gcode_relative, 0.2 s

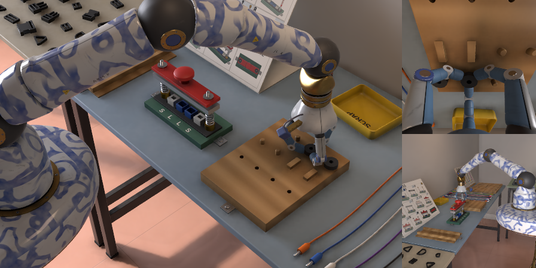R 591 -267 29, 0 0 -100, 51 86 0, 22, tips 0 -19 131, 17 8 131, -17 9 131. Base. Camera -204 -871 988, 47 57 -67, 74 -67 -5

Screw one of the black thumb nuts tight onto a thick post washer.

G91 G1 X-1.2 Y1.6 Z12.7 A0.0 B0.0 C0.2 S7.7
M100 (thumb) 0.0 -4.0 2.7
M100 (index) 5.1 2.8 4.4
M100 (middle) -4.9 2.7 4.1
